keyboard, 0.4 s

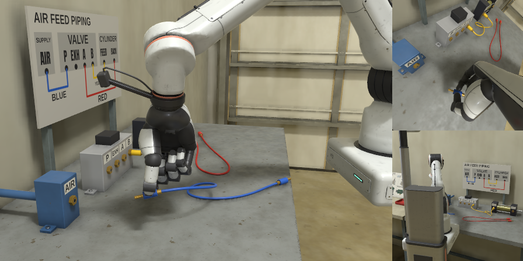R -87 317 668, -8 91 -41, 2 42 91, 0, tips 24 53 154, 26 81 156, 9 63 89, -15 61 80, -31 60 72. Camera 1232, 0 26 97, 100 -1 0

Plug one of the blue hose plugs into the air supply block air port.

> a90 f18 w3 i5 e17 j10
